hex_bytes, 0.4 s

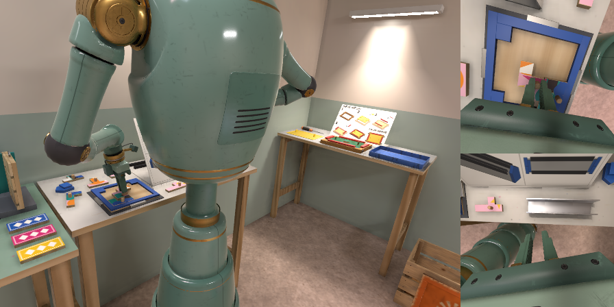R -5 365 1116, -23 97 13, 50 0 87, 20. L -371 476 915, 12 99 12, 71 0 -71, 11. Base. Camera 516, 2 32 95, 100 -8 0

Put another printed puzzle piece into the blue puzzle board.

800800800800800800D217FC7FD82B800800800FFF800800800
